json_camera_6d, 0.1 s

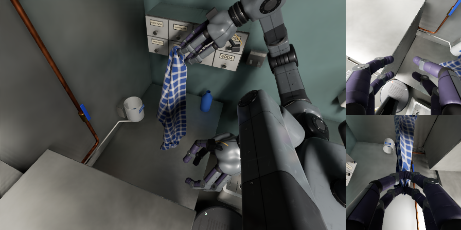R 45 -212 602, -70 32 64, -22 75 -62, 0, tips 22 -5 177, 22 8 178, -22 9 176, -22 -10 177. L 65 171 540, -63 53 57, -7 -77 63, 46, tips 22 33 176, 22 -33 176, -22 -33 176, -22 33 176. Camera 1078, 1 -64 -77
{"right": {"position": [0.045, -0.212, 0.602], "rotation": [0.682, 0.575, 0.453, -0.222, 0.752, -0.620], "gripper": 0.000, "thumb": [0.022, -0.005, 0.177], "index": [0.022, 0.008, 0.178], "middle": [-0.022, 0.009, 0.176], "ring": [-0.022, -0.010, 0.177]}, "left": {"position": [0.065, 0.171, 0.540], "rotation": [-0.777, -0.358, -0.518, -0.067, -0.771, 0.634], "gripper": 0.046, "thumb": [0.022, 0.033, 0.176], "index": [0.022, -0.033, 0.176], "middle": [-0.022, -0.033, 0.176], "ring": [-0.022, 0.033, 0.176]}}

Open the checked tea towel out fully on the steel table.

{"right": {"position": [0.045, -0.212, 0.602], "rotation": [0.681, 0.575, 0.454, -0.223, 0.752, -0.620], "gripper": 0.000, "thumb": [0.022, 0.022, 0.161], "index": [0.022, -0.032, 0.153], "middle": [-0.022, -0.027, 0.155], "ring": [-0.022, 0.027, 0.155]}, "left": {"position": [0.065, 0.171, 0.540], "rotation": [-0.777, -0.358, -0.518, -0.067, -0.771, 0.634], "gripper": 0.046, "thumb": [0.022, 0.033, 0.176], "index": [0.022, -0.033, 0.176], "middle": [-0.022, -0.033, 0.176], "ring": [-0.022, 0.034, 0.176]}}
